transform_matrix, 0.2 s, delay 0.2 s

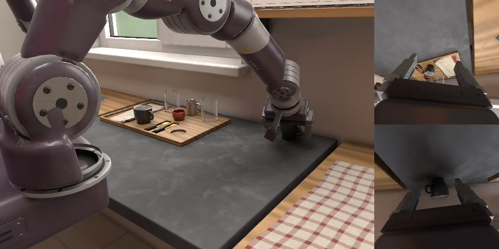R 655 -210 845, 63 23 -75, -34 94 0, 88. L 342 326 933, 32 -20 -93, 54 84 0, 93. Base. Camera -95 -594 1161, 66 67 -34, 70 -71 -4
right matrix: -0.701 -0.340 0.627 0.655 -0.252 0.941 0.227 -0.210 -0.667 0.001 -0.745 0.845; gripper: 0.088
left matrix: -0.780 0.536 0.321 0.342 0.497 0.844 -0.202 0.326 -0.380 0.002 -0.925 0.933; gripper: 0.093
base: 0.000 0.000 0.000

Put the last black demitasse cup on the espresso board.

right matrix: -0.699 -0.339 0.630 0.696 -0.252 0.941 0.227 -0.194 -0.669 0.001 -0.743 0.835
left matrix: -0.781 0.536 0.321 0.341 0.497 0.844 -0.203 0.326 -0.379 0.001 -0.925 0.933
